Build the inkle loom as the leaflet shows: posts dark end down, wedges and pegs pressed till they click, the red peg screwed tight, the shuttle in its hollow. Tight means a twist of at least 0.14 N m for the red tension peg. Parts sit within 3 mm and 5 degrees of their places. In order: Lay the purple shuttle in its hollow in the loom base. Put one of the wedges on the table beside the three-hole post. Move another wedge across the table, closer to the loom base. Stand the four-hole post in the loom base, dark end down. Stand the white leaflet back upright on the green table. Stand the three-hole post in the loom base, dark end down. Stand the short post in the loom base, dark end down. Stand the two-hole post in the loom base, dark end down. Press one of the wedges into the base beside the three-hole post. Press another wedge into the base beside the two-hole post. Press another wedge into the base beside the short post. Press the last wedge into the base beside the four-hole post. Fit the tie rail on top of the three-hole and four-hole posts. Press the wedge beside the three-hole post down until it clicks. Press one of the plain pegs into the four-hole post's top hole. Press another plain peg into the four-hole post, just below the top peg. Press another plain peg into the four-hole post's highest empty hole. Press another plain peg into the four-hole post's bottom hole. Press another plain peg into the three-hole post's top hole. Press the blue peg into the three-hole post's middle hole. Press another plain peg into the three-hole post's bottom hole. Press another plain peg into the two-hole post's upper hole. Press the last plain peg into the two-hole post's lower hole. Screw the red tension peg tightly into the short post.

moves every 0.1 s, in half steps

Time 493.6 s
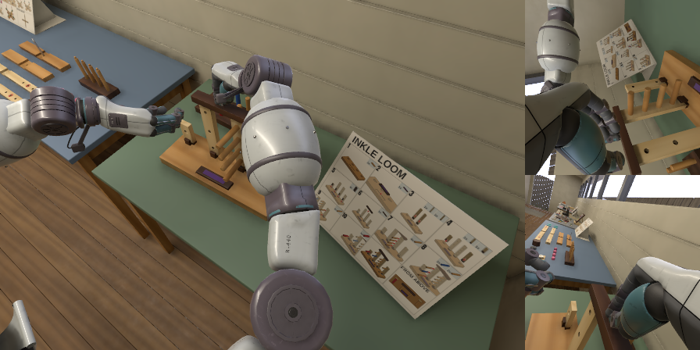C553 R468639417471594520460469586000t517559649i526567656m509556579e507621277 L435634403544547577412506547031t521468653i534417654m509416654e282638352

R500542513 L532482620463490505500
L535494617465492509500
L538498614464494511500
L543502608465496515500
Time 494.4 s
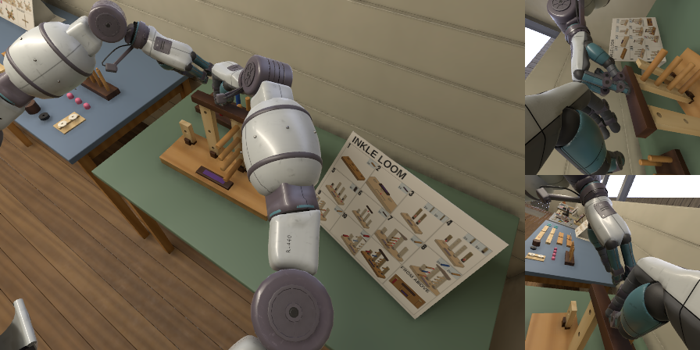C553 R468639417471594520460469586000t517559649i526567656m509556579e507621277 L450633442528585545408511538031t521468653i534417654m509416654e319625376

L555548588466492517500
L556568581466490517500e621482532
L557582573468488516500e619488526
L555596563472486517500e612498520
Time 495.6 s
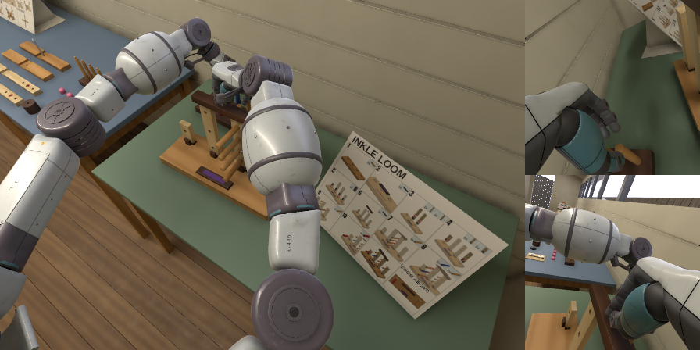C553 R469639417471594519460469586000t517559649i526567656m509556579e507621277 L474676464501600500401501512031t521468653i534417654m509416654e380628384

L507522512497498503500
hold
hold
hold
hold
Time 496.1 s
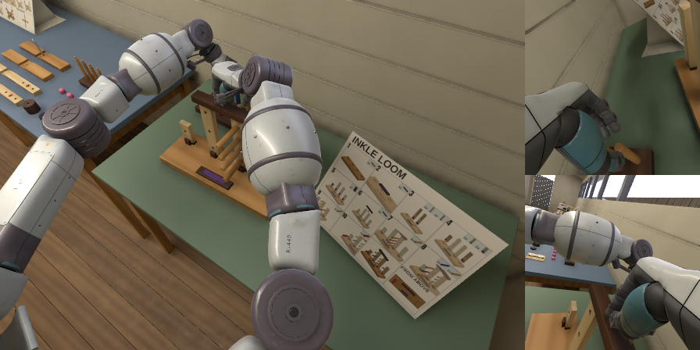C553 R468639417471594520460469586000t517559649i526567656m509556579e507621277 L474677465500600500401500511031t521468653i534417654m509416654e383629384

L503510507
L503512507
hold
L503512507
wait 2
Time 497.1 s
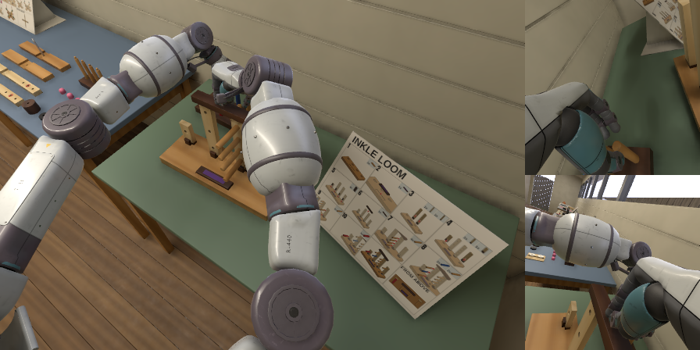C553 R468639417471594520460469586000t517559649i526567656m509556579e507621277 L474679465500600500401500511031t521468653i534417654m509416654e383630384

L499538509
L503532507498500501500
L503526507
L502522506
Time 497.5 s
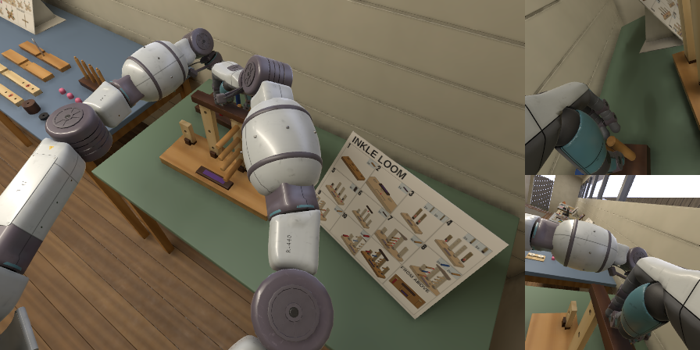C553 R469639417471594519460469586000t517559649i526567656m509556579e507621277 L474684465500600499401500511031t521468653i534417654m509416654e383633384

L502518506
hold
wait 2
Lt500496500i500503500m500503500
Lt500495500i500505500m500505500
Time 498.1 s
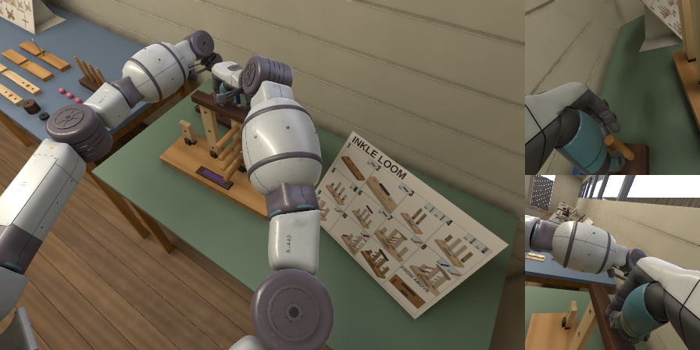C553 R468639417471594520460469586000t517559649i526567656m509556579e507621277 L474685465500600499401500511030t521467653i534417654m509417654e383634384

Lt500495500
Lt500495500i500505500m500505500
Lt500496500i500505500m500505500
Lt500496500i500505500m500505500
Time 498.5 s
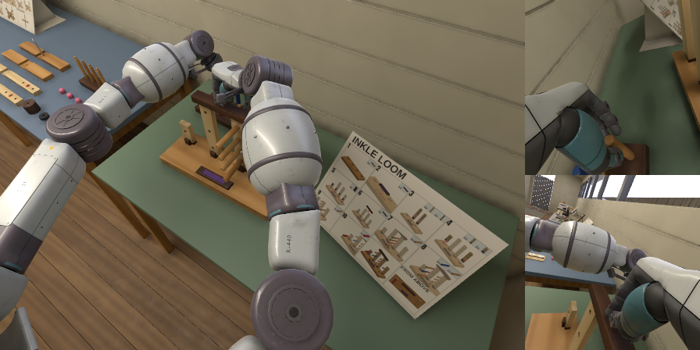C553 R468639417471594520460469586000t517559649i526567656m509556579e507621277 L474685465500600499401500511017t521461653i534423655m509423654e383634384

Lt500496500i500505500m500505500
Lt500496500i500505500m500505500
Lt500500499i500505500m500501500
Lt500501500i500505500
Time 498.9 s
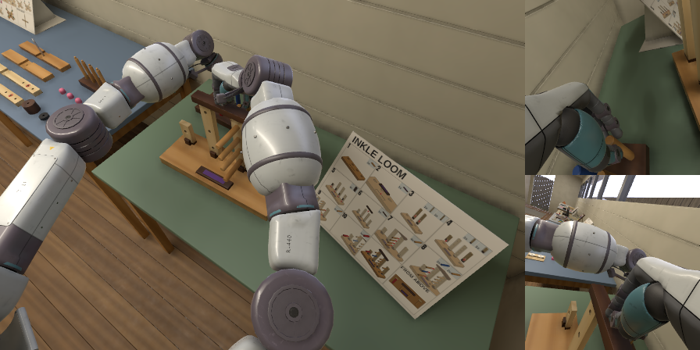C553 R468639417471594520460469586000t517559649i526567656m509556579e507621277 L474685465500600499401500511010t521459654i534429655m509427655e383634384

Li499506500
Lt501492499i499502499m500504499
Lt501485496i499503498m499507498
Lt501486496m499506498
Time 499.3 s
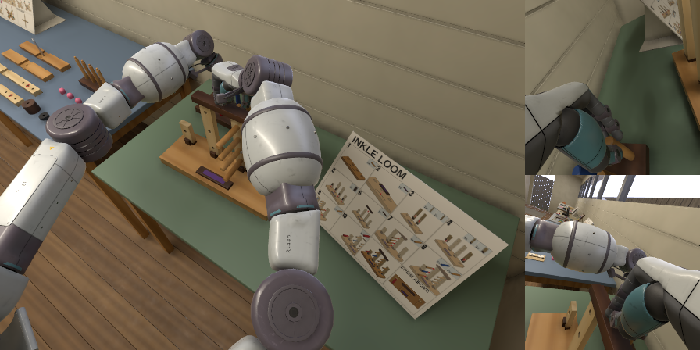C553 R468639417471594520460469586000t517559649i526567656m509556579e507621277 L474685465500600499401500511008t522458653i534431655m509428655e383634384

Lt501487496i499504498m499507497
L501506508
L501488508
L500466506
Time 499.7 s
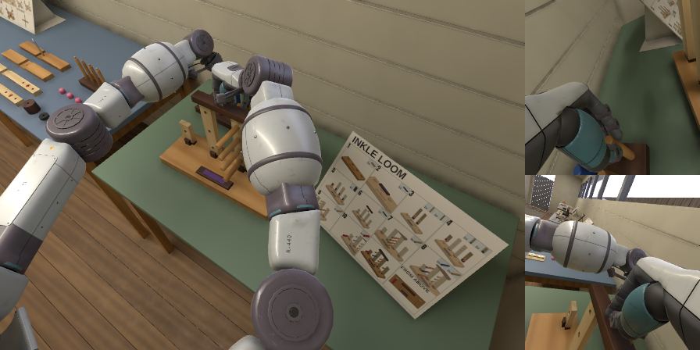C553 R468639417471594519460469586000t517559649i526567656m509556579e507621277 L474684465500600499401500511006t522456653i534432654m509428655e383633384

L484442497502504495500t500487496m500508497e457464505
L464432490507508491500i499504498e411466508
L435426482511514483500t500486495i499505498m500509496e365478506
R499542513 L420432474513518478500t501484495i499506498e348494499
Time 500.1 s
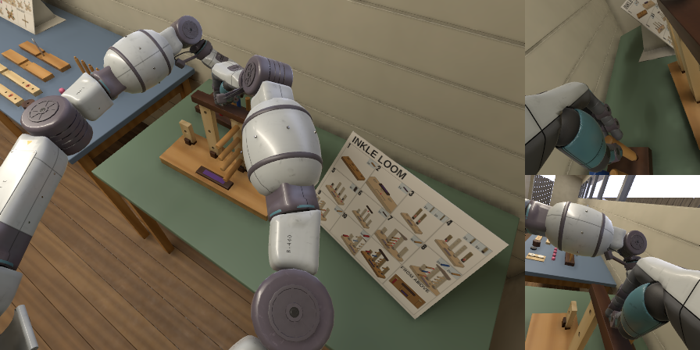C553 R468639417470594519460469586000t517559649i526567656m509556579e507621277 L469672463504600503401503515006t522456653i534432654m509427655e368627385

L410438470516518475500m499510495e336504491
L406444465518518474500t500484495e339506481
L404452459521514475500
L400460456524510478500
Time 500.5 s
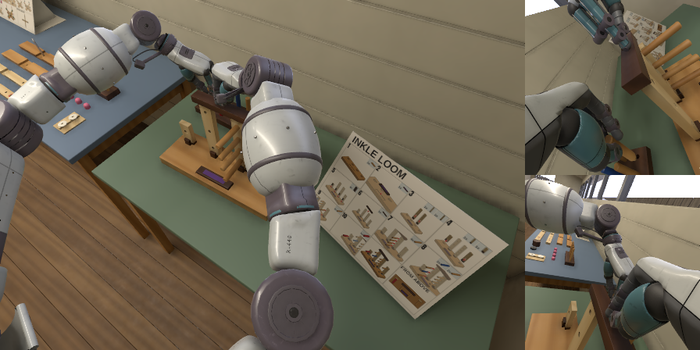C553 R469639417471594520460469586000t517560649i526567656m509556579e507622277 L450657454523596517406518529005t522456653i534432654m509428655e335628381

L401468452526504479500
L402478445527500481500
L414488436528498479500
L431496430529498476500
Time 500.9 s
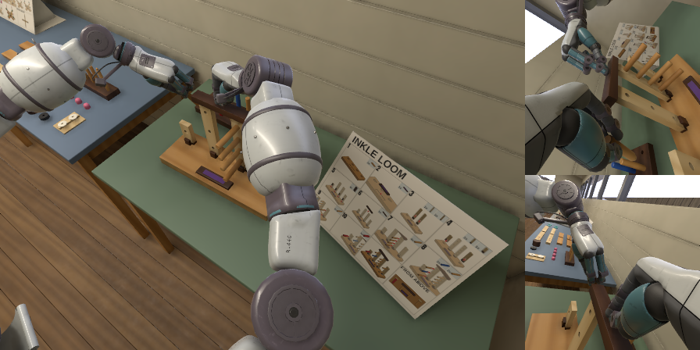C553 R468639417471594519460469586000t517559649i526567656m509556579e507622277 L431650443536586536409524534005t522456653i534432654m509427655e304633369

L455506425528498472500
L475512422526498471500
L492518422526498471500
L502520425527496469500e425518432
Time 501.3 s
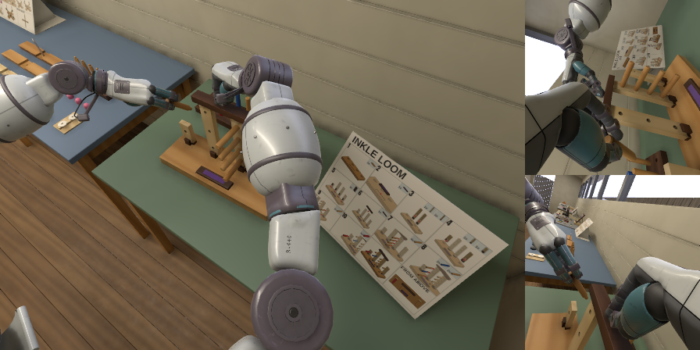C553 R468639417471594520460469586000t517559649i526567656m509556579e507622277 L425649429548572551413532537005t522456653i534432654m509427655e282636353

L508524431527496469500e438522438
L512524436527494471500e450518446
L514528441528492472500
L518526446529490474500
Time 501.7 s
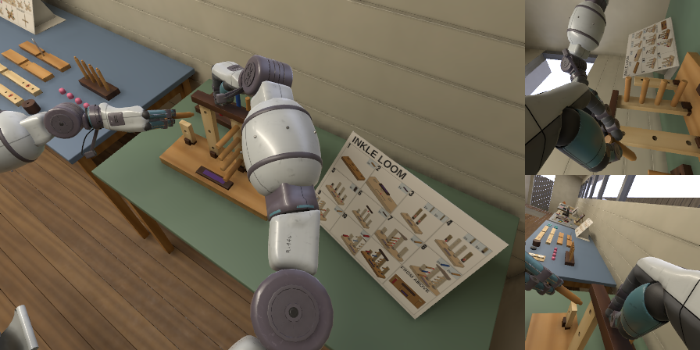C553 R468639417471594519460469586000t517559649i526567656m509556579e507621277 L426651413558546567419542541005t522456653i534432654m509427655e272639342

L520526452529490474500
L525526452529490474500
L526526456529488474500
L526526460528488477500
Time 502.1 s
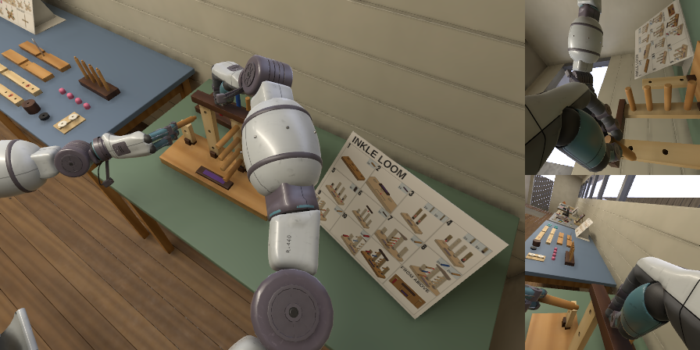C553 R468639417471594519460469586000t517559649i526567656m509556579e507621277 L430654402558521579424548543005t522456653i534432654m509427655e270637340

L526524471525490480500
L525520486520492484500t499485495i498504499m500511495
L524516508511494489500
L522512524505498496500
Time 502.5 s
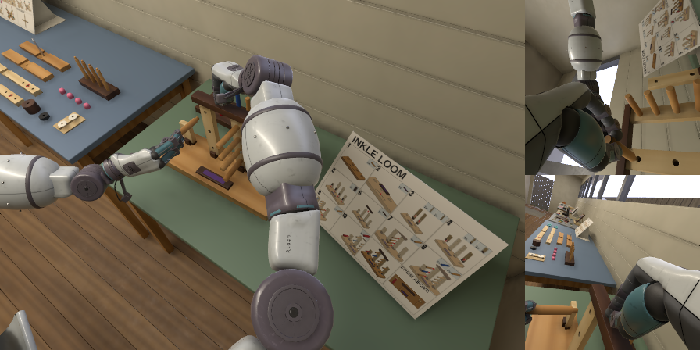C553 R468639417471594519460469586000t517559649i526567656m509556579e507621277 L434656398554503584426550545006t522456653i533432654m509427655e276637346

L515508524
L507506514500500500500
hold
hold
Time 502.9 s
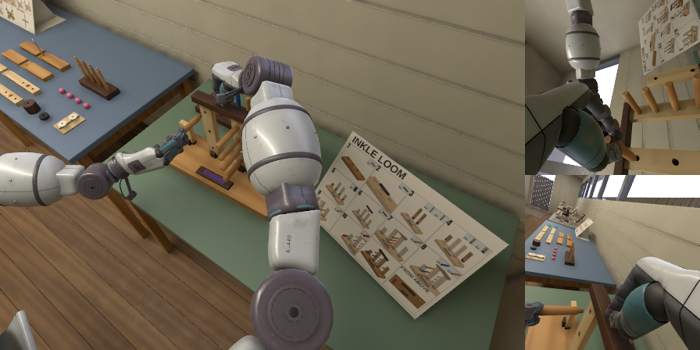C553 R468639417471594519460469586000t517559649i526567656m509556579e507621277 L436656400554502584427550546006t522456653i533432654m509427655e277638348

hold
hold
hold
L502504510
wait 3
L505508509
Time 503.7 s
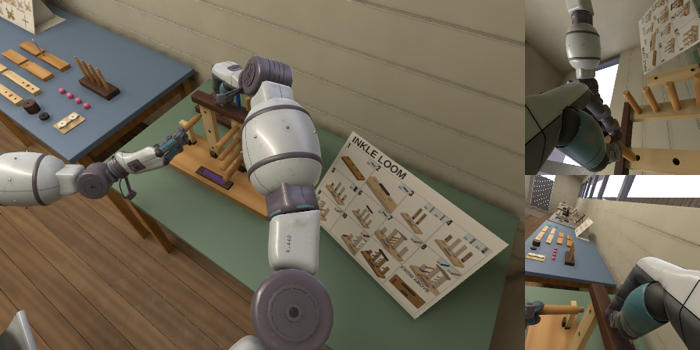C553 R468639417471594519460469586000t517559649i526567656m509556579e507621277 L436655400554502584427550546006t522456653i533432654m509427655e277638348

L509508512
L512510515500502500500
L512510515
L512510515497502499500
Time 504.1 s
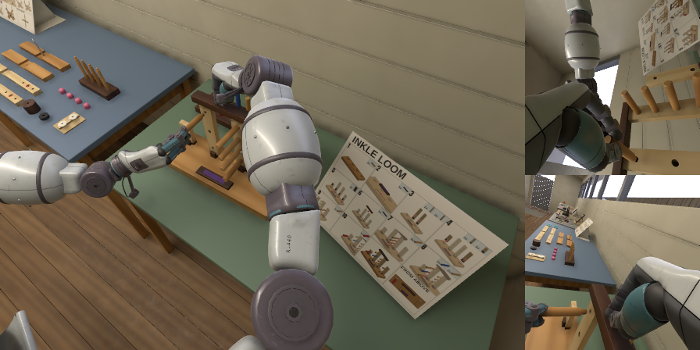C553 R468639417471594519460469586000t517559649i526567656m509556579e507621277 L438656401555502584427550547006t522456653i533432654m509427655e279638349

L509508514497502499500
L507506514
L505506513t498485495m499512494
L505506513
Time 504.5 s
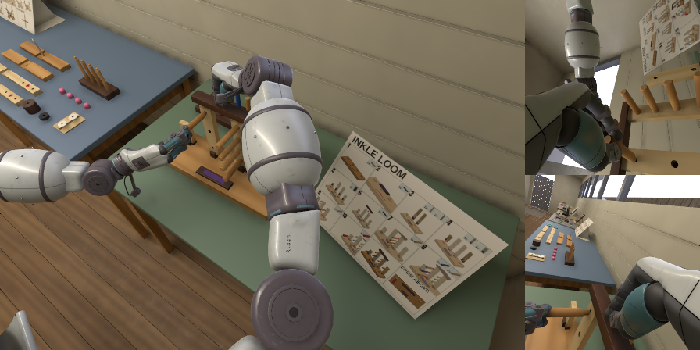C553 R468639417471594519460469586000t517560649i526567656m509556579e507621277 L439656402556502583428551547006t521456653i533432654m509427655e280638350

L505508513
L505508513
L507508512
L507508512
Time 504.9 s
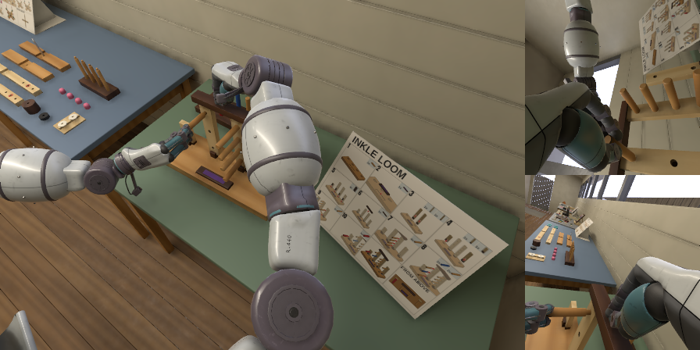C553 R468639417471594519460469586000t517560649i526567656m509556579e507621277 L439656403556502583428551547006t521456653i533432654m509427655e280638351

L507508512
L505508513
hold
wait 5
L505506513
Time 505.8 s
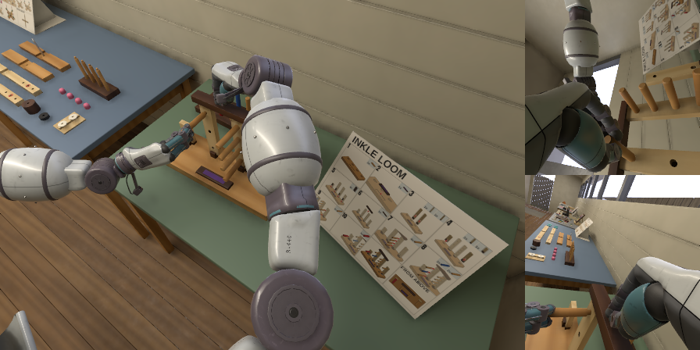C553 R468639417471594520460469586000t517560649i526567656m509556579e507621277 L440656404556502583428551547006t521456653i533432654m509427655e281638351

L507506514
L508508516
L506508517
L506508517
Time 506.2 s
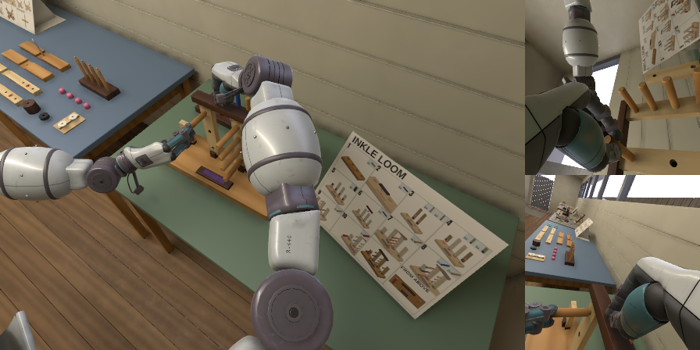C553 R468639417471594520460469586000t517560649i526567656m509556579e507621277 L440656404556502583428551547006t521456653i533432654m509427655e282638352

L506508517
L507508519
Rt508517493 L507508519
L510508520i500503498
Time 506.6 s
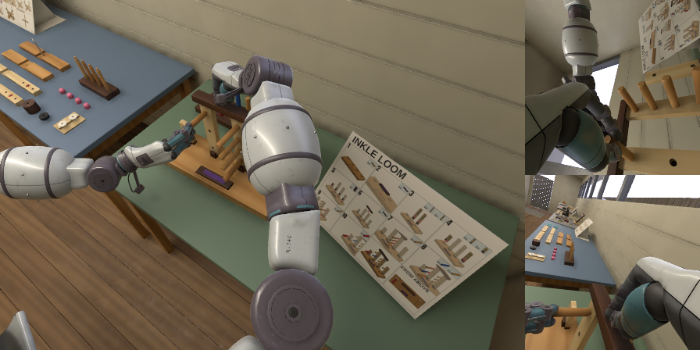C553 R469639417471594520460469586000t516560649i526567656m509556579e507621277 L441656405556502583428551547006t521456653i533432654m509427654e282638352

L510508520
L510508520
L510508520
L510508522
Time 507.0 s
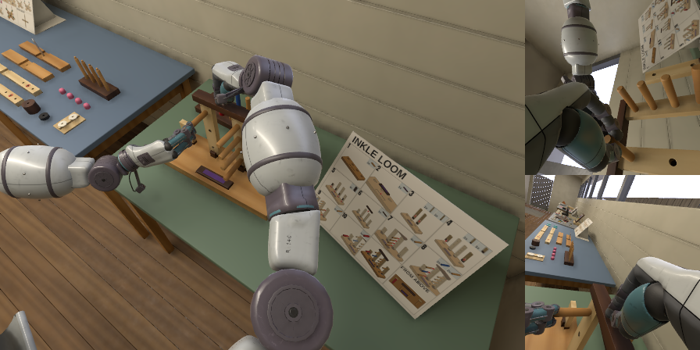C553 R469639417471594520460469586000t515561648i526567656m509556579e507621277 L441656406556502583428551547005t521456653i534433653m509427654e283638353

hold
hold
hold
L504508511t499487496i499502500m499511495
L504508509t499494498i500501500m500505498
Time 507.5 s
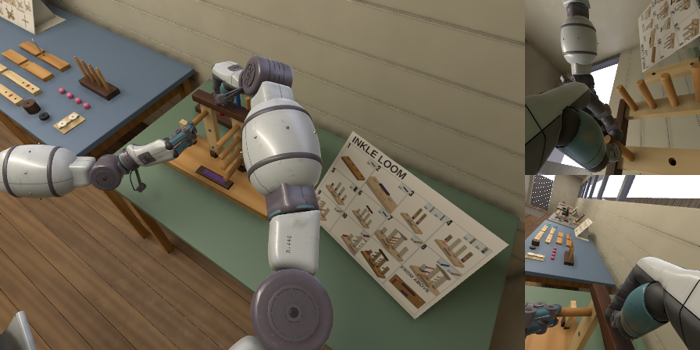C553 R469639417471594520460469586000t515561649i526567656m509556579e507621277 L441656406556502583428551547006t521456653i534432653m509427654e283638353

L504506509t500501500i500500499m500501500
Li500499500m500499500
hold
Lt500500499i500498501m500499500
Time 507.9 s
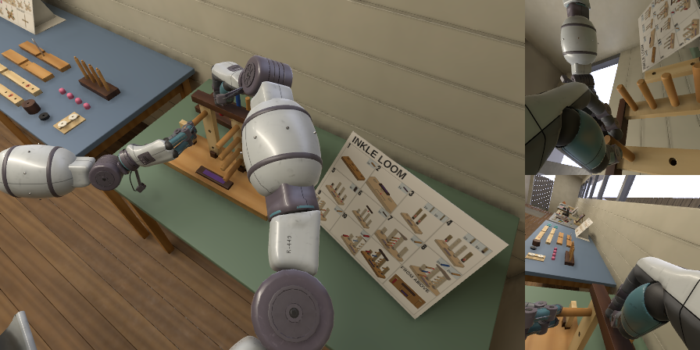C553 R468639416471594520460469586000t516560649i526567656m509556579e507621277 L441656406556502583428551547009t521458653i534431654m509426654e283638353

Lt500501500i500498500m500498500
Lt500505500i500492500m500494500
L503508507t500509500i501488500m500491500
L503508507i500489500m500494500
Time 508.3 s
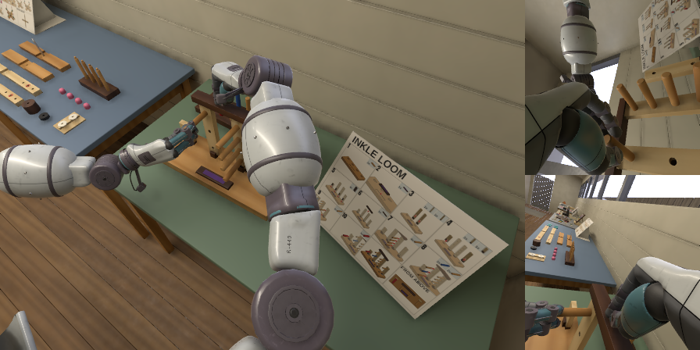C553 R468639416471594520460469586000t516560649i526567656m509556579e507621277 L442656407556502583428551547020t521463653i534424654m509421654e283638353

Lt500504500i500494501
L499508503
Re498514505 L489508487i500498500m500499500e484506485
L480494475496502501500i500499500e470506471
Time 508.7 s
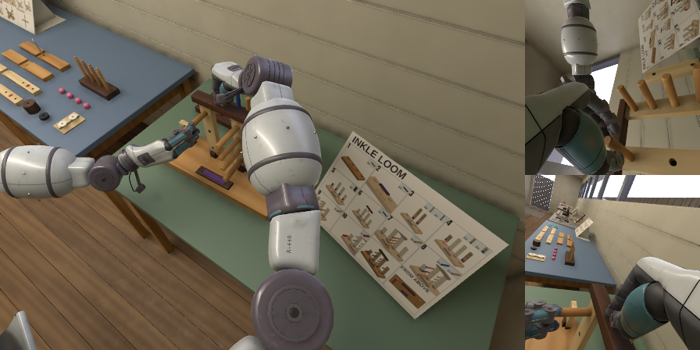C553 R468639416471594519460469586000t516560649i526567656m509556579e507621277 L441656406556502583428551547029t521467653i534418655m509418654e282638352

L476460477491508504500e459504458
L481426490486514507500t500501500e457500454
L488402507480518510500e467500463
L496392517477518513500e484502480
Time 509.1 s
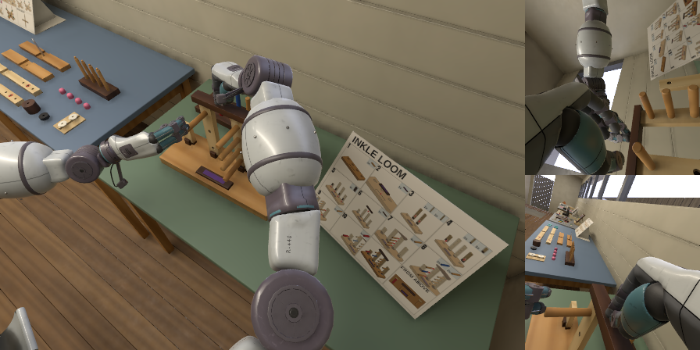C553 R468639416471594519460469586000t516560649i526567656m509556579e507621277 L437643401562511578429552548030t521467653i534417655m509417654e274638344

L500388528477518513500
L503390537475518514500
L504398556474516516500
L505414575471510519500
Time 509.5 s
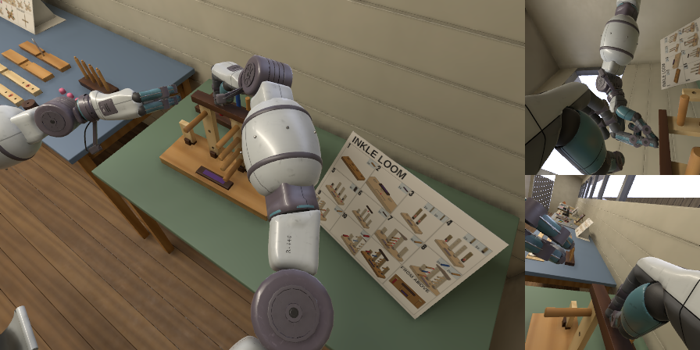C553 R468639416471594519460469586000t516560649i526567656m509556579e507621277 L437620406568529567430553548030t521468653i534417655m509417654e276636347

L505440599471502524500
L507472615471496526500
L510502624475490524500
L512526624477486524500
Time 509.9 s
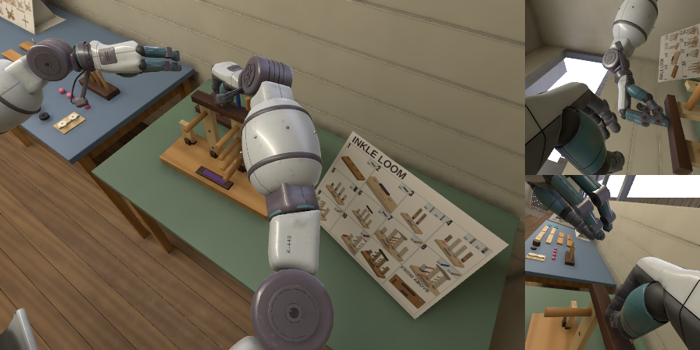C553 R468639416471594519460469586000t516560649i526567656m509556579e507621277 L437612425561552559422549538030t521468653i534417655m509417654e289633358

L518546617477482524500
L526558610474480522500
Re498518505 L536570602472478521500e578496548
L543578593472478521500e580494547
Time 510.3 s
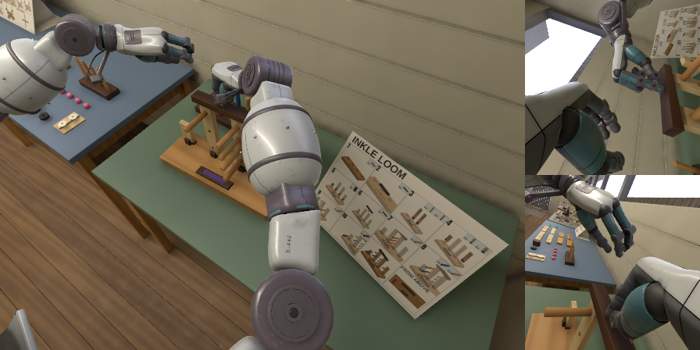C553 R468639416471594519460469586000t516560649i526567656m509556579e507621277 L441622445545571554411541520030t521468653i534417655m509417654e304633369

L547582585471478519500e583492544
L551586579470480518500
L553588574470478518500
L555592567470478516500
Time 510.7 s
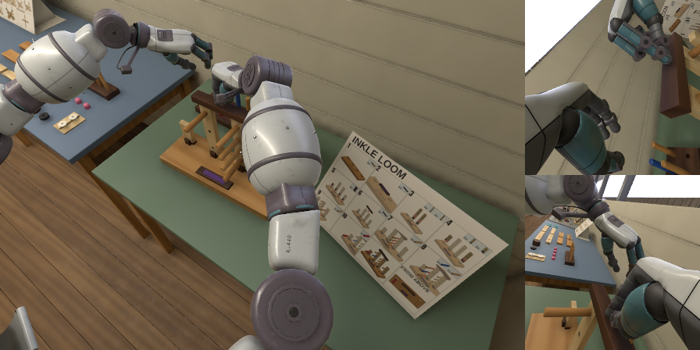C553 R468639417471594520460469586000t516560649i526567656m509556579e507622277 L449637459529586542405532500030t521468653i534417655m509417654e321632377

L556594564470478516500
L556596564470480516500
L559596561470480516500e610496525
L559598559471478515500e612498520
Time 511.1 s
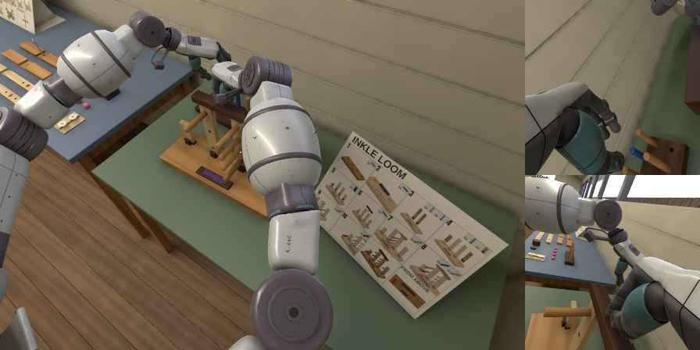C553 R468639417471594520460469586000t516560649i526567656m509556579e507621277 L459654469515596525404520481030t521468653i534417655m509417654e342633383

L557596560471478515500e623498516
L553594557473480514500
L548582553476484511500
L540570543482488509500
